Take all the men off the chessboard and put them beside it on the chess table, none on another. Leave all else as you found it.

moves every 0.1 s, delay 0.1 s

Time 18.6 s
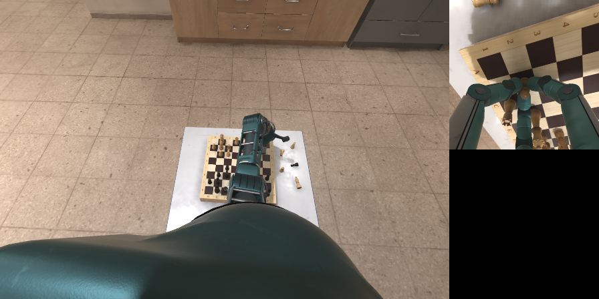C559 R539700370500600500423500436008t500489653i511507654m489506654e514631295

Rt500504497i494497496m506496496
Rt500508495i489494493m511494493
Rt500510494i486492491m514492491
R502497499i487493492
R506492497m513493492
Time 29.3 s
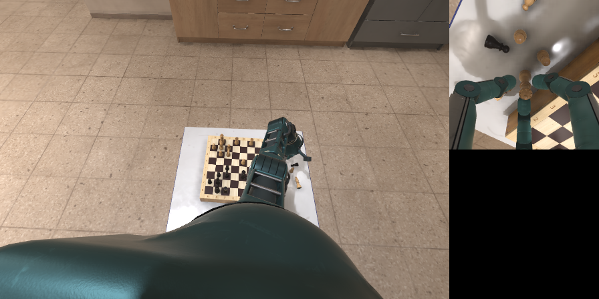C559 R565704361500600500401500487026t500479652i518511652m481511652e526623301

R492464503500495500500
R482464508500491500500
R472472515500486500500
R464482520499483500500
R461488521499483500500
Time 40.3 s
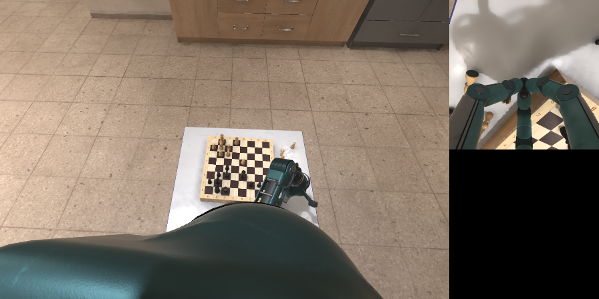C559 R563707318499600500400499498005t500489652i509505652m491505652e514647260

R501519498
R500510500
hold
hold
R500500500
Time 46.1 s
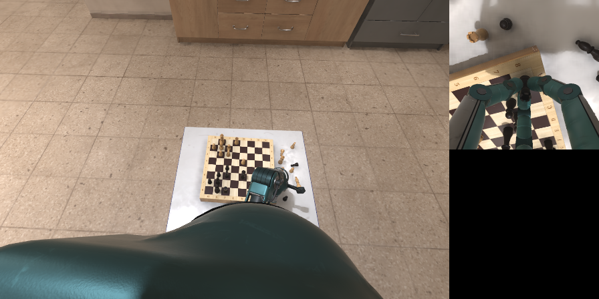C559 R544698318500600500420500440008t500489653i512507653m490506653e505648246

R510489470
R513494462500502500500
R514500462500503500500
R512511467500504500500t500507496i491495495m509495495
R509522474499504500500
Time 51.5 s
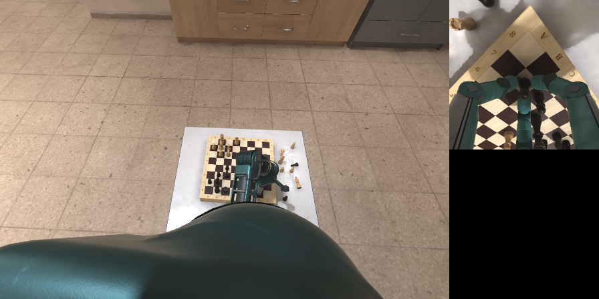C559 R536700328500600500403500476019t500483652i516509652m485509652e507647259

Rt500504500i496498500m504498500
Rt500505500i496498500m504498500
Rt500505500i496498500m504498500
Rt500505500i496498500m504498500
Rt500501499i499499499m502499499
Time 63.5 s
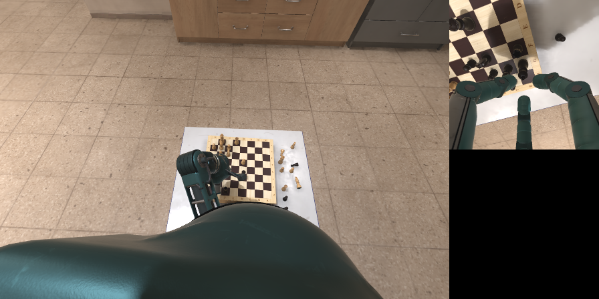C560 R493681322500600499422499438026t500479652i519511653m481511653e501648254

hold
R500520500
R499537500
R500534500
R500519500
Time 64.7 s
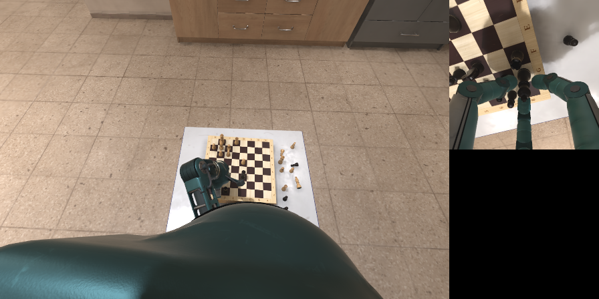C559 R493694322500600500421500438019t500483653i516509653m484509653e502648251

Rt500505500i495497500m505497500
Rt500505500i495497500m505497500
Rt500505500i495497500m505497500
Rt500502498i496498497m504498497
Rt500506496i491495494m509495494
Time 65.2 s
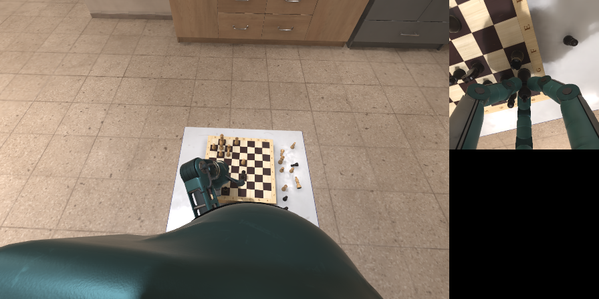C559 R493693322500600500421500438009t500488653i511507654m489506654e502648251

Rt500509494i487492491m513493491
Rt500510495
R499495497t500509496
R498491492m512493493
R495490481500499500500
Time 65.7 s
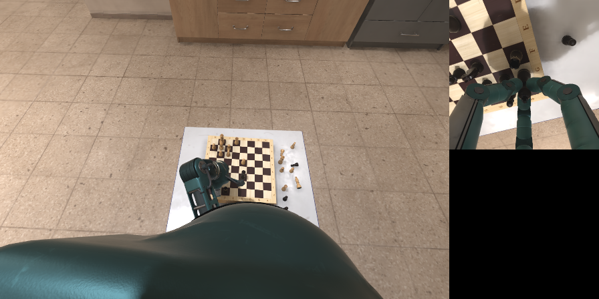C559 R492692321500600500421500438007t500488652i511506652m490506652e502648250

R491493471500498500500
R490500466500497500500
R491506466500496500500
R491514468500496500500
R491520472500496500500
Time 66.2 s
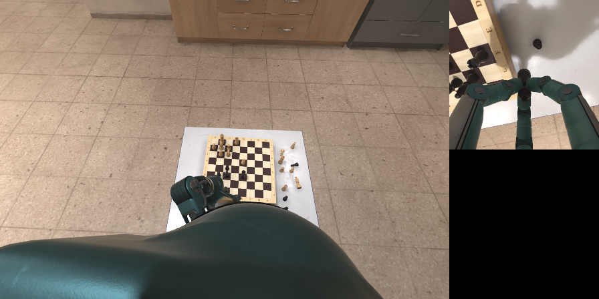C559 R487693305500600501425501434007t500489652i511506652m490506652e508648238

R494527481499496500500
R497530491
R499524497
R499515499500499501500
R500507499
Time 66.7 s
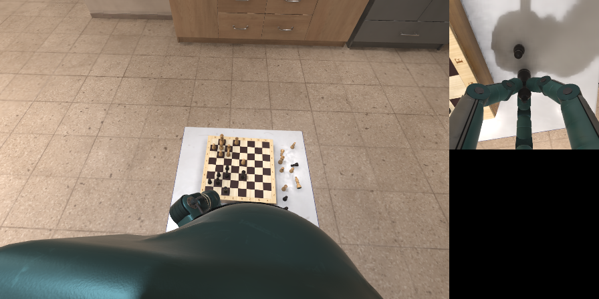C559 R486705299500600500428500431007t500489652i511506652m490506652e512648234

R500502499500500500500
R500500500
hold
Rt500507497i491494495m509495495
Rt500502499i497498499m503498499
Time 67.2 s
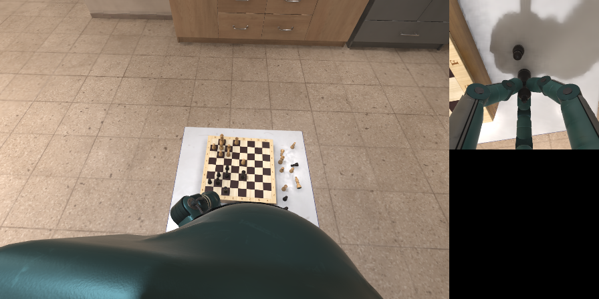C559 R486706299500600500428500431010t500487652i512507653m489507653e512648234

Rt500499500i501500500m499500500
Rt500499500i501501500m499501500
Rt500498500i502501500m499501500
Rt500498500m498501500
Rt500494500i505503500m495503500
Rt500493500i505503500m494504500
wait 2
R500498500
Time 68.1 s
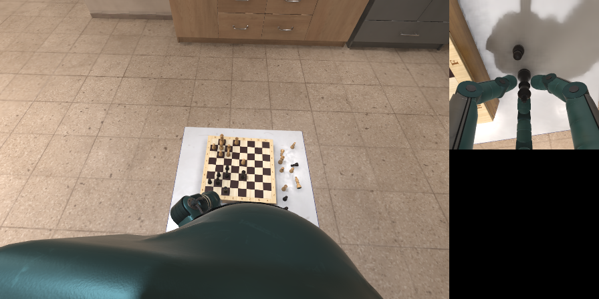C559 R486706299500600500428500431024t500479652i517510653m482510653e512648234

R501489500
R502479501
R509472509
R516469518i501500500
R522473526500499500500
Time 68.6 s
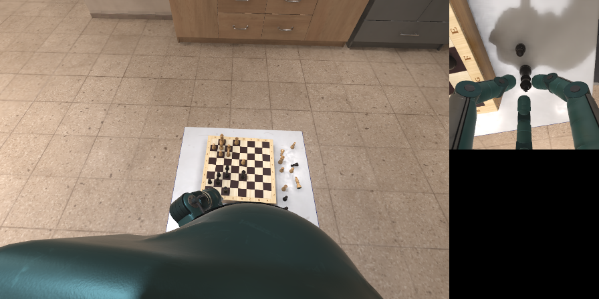C559 R488696302500600500428500431026t500479652i518510653m482511653e510648235

R526479530
R529485532
R530488533500499499500
R529490532
R528490533501499500500
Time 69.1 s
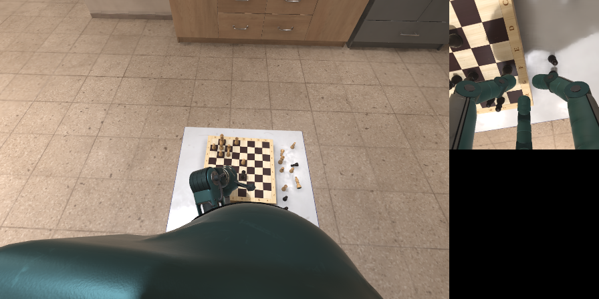C559 R502687318500600499429499429026t500479652i518511653m482511653e504648246

R529491533501499500500
R530492534
R528494532
R524495527
R514497516
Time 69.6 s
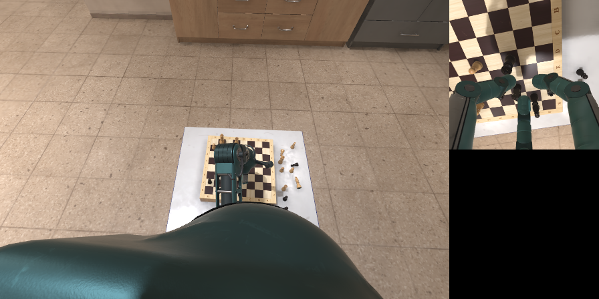C559 R517683335499600500430499429026t500479652i518511653m482511653e505647261

R505499506
hold
hold
hold
hold
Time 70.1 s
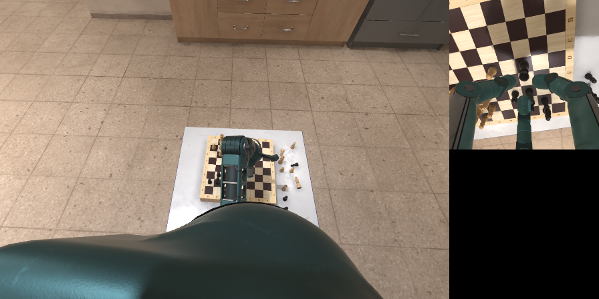C559 R520683337500600500430500429026t500479652i518511653m482511653e505646262

R500517500
R499532500
R499531500
R500518500
R500507500
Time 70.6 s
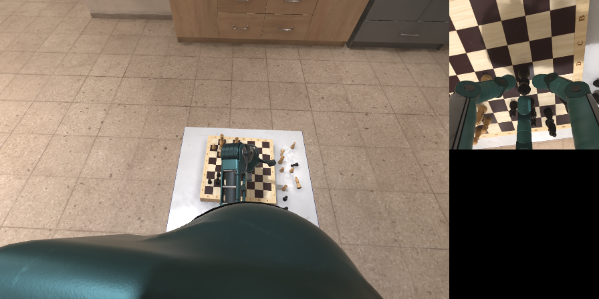C559 R519694337500600500430500429026t500479652i518511653m482511653e505647260

R500502500
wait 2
Rt500505500i495497500m505497500
hold
Rt500505500i495497500m505497500
Rt500505500i495497499m505497499
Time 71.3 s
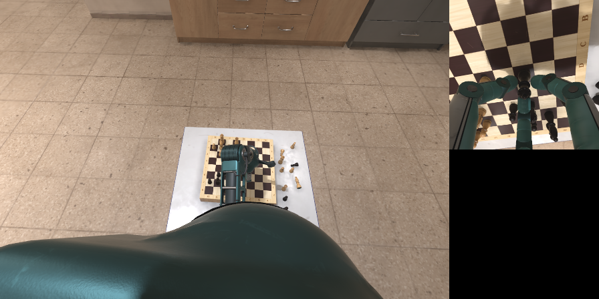C559 R519694338500600500430500429017t500483652i515508653m485508653e505647260

Rt500505500i495497499m505497499
Rt500505500i495497500m505497500
Rt500501499i499499499m501499499
Rt500504497i494497496m506497496
Rt500508495i489494493m510494493
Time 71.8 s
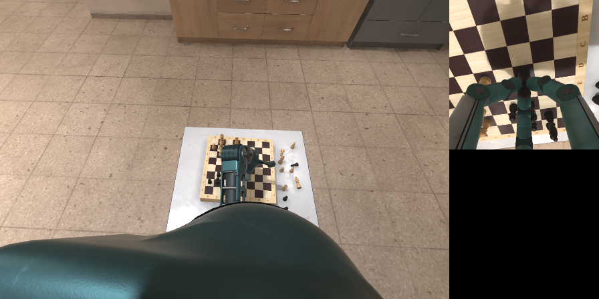C559 R519694338500600500430500429010t500487653i511507653m489506653e505647260

Rt500509496i488493493m512493493
R503497500
R507493500t500508496
R517490501500501500500
R529489502500505500500
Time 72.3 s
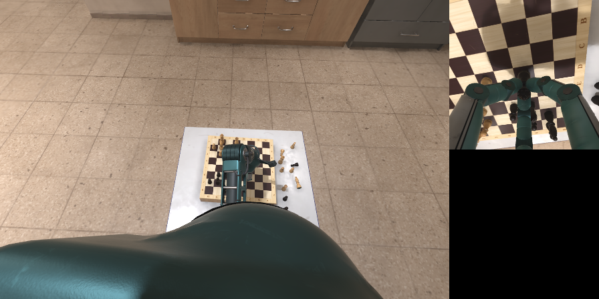C559 R521692338500600500430500429007t500488652i510506652m490506652e506647260

R538490502500510500500
R543493501500515499500
R544497501500517499500
R544500501500518500500
R544503502500518500500
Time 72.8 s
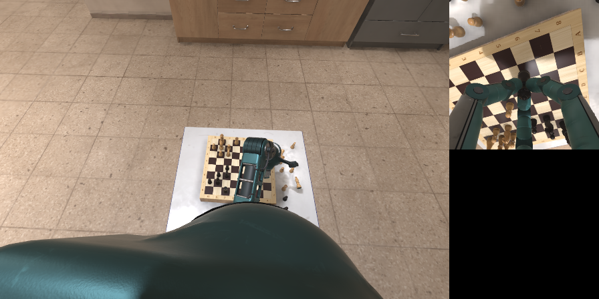C559 R542689338500600500416500446007t500488652i510506652m490506652e511645267

R543506502500518499500
R539512503500518499500
R535519502500518499500
R525526502500516499500
R513531501500513499500
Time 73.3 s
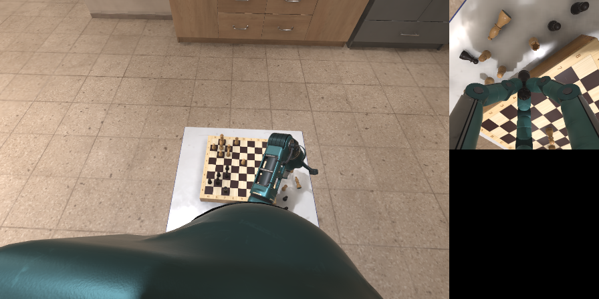C559 R563695339500600500403500477007t500488652i510506652m490506652e519641276

R504529500500508499500
R500520500
R499510500500501500500
hold
hold
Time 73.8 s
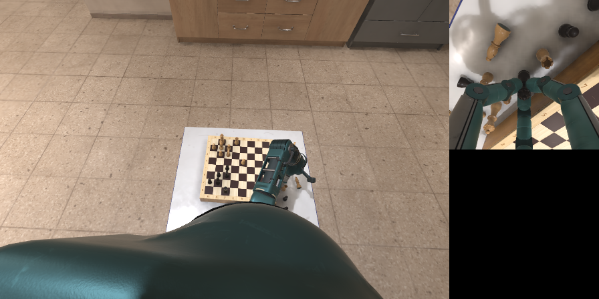C559 R564706340500600500401500487007t500488652i510506652m490506652e520640278

hold
Rt500504498i494497497m506497497
Rt500501500i499500500m501500500
Rt500499500i501500500m499500500
Rt500498500i501501500m499501500
Rt500498499i502501499m498501499
Rt500497499i502501499m498501499
Rt500494500i506503500m494503500
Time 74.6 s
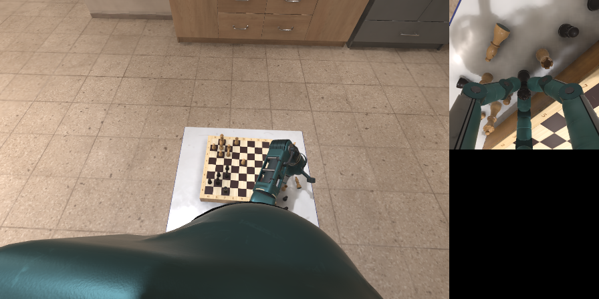C559 R564706340500600500401500487013t500485651i513507652m488507651e520640278

hold
Rt500496501
Rm498501501
R500495500i501501500
R500486500
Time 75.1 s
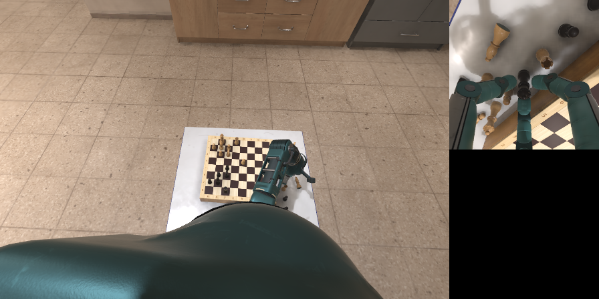C559 R564705340500600500401500487025t500479652i518510652m482510652e520640278

R493477501
R481471505
R469473510
R460481515500501500500
R455488517
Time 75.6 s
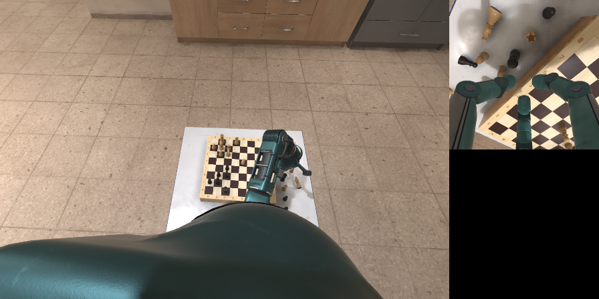C559 R553693343500600500401500487025t500479652i518511652m482510653e515641278

R453492518
R453493517
R452495516500501501500
R455495515
R461497514
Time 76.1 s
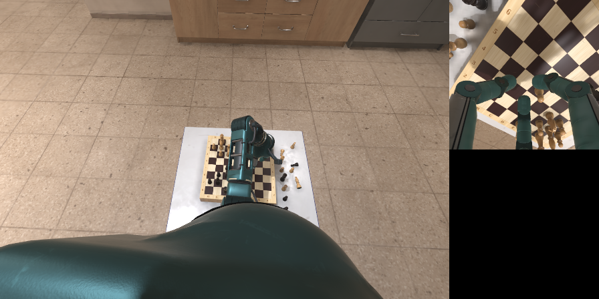C559 R528690352500600501401500489025t500479652i518511652m482510653e507639284

R473498510
R488499505
hold
hold
hold
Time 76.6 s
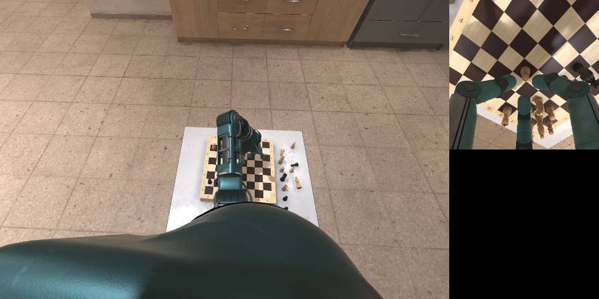C559 R521689355500600500401500489025t500479652i518511652m482510653e504637287

hold
R499516499
R497531499
R497530498
R498518500
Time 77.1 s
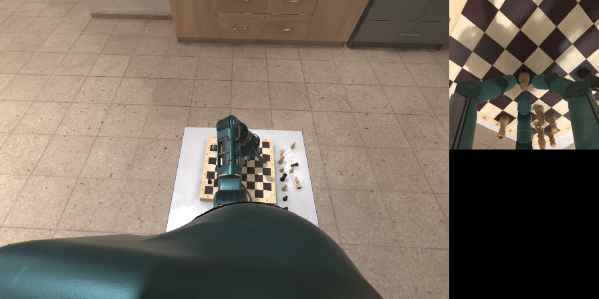C559 R521698354500600500401500489025t500479652i518511652m482510653e504637286

R499508500
R500502500
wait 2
Rt500505500i496498500m505497500
hold
Rt500505500m505497500
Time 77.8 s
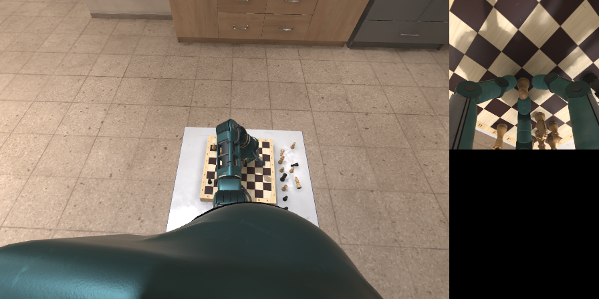C559 R520700354500600500401500489021t500482652i517510652m484509653e504637286

Rt500505500i496498500m505497499
Rt500505500i496498500m505497499
Rt500505500i496498500m505497500
Rt500505500i496498500
Rt500502499i498499499m502499499
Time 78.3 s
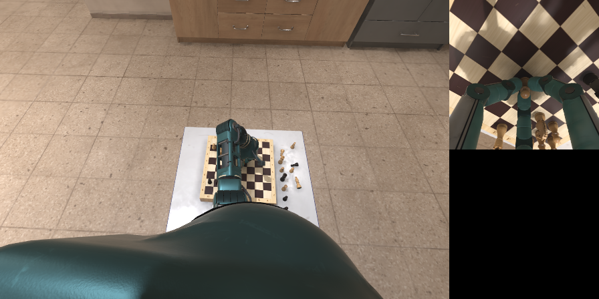C559 R520700354500600500401500489008t500488653i512507653m490506653e504637286

Rt500505497i493496496m507496495
Rt500508495i489493493m511494492
R499498498t500509495i488493493m512493492
R498494493m511494493
R496490483
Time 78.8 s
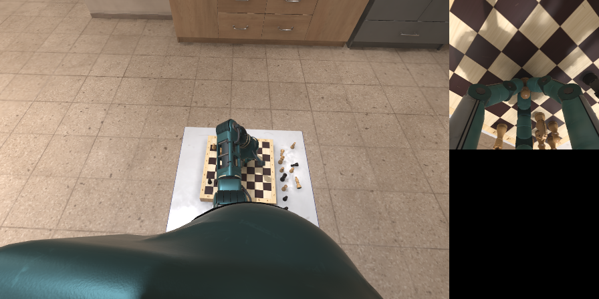C559 R520700354500600500401500489005t500490652i511506652m491505652e504638285

R493488471499499500500
R491489461499498500500
R491492457500497500500
R491496455500496500500
R490499454499495500500
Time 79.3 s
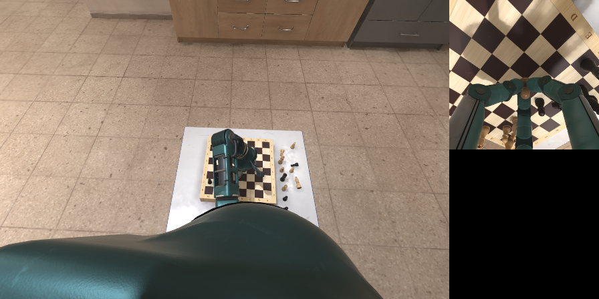C559 R516694336500600501401500485005t500490652i511506652m491505652e503646265

R489501454499496500500
R489503455500496500500
R490505455500496500500
R491507455499496500500
R492513458499496500500
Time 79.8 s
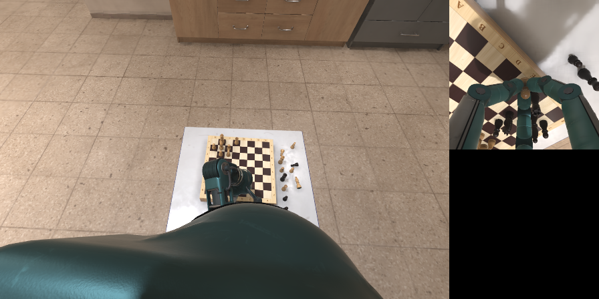C559 R511696312500600501403501478005t500490652i511506652m491505652e505648241

R492521462499496500500
R493528472500497501500
R496533486500497501500
R499529496
R500520500
